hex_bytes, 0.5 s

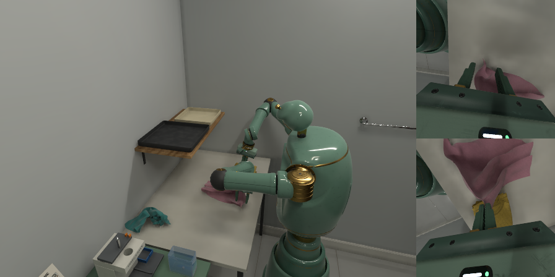R 188 825 1344, -17 98 5, -89 -18 43, 2. L 157 939 1151, -7 100 2, -95 -7 31, 45. Base. Camera 1010, -1 43 90, 100 3 0

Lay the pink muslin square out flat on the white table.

800800800800800800FFF7EC7F985A80080080096B800800800
